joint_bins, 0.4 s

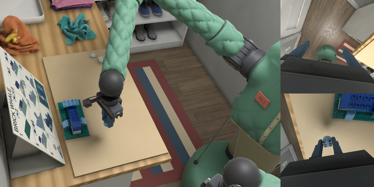R joints -44 127 40 112 111 -71 48, 710 -357 111, 0 1 -100, -8 -100 -1, 30. L joints 102 43 -81 107 -77 103 -113, 719 150 240, 0 0 -100, 0 -100 0, 110. Torso joints 455. Camera 1238 228 1134, -52 -44 -73, -75 64 14

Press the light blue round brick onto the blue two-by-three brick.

121 123 123 89 132 121 134 46 128 128 128 128 128 128 128 255 129
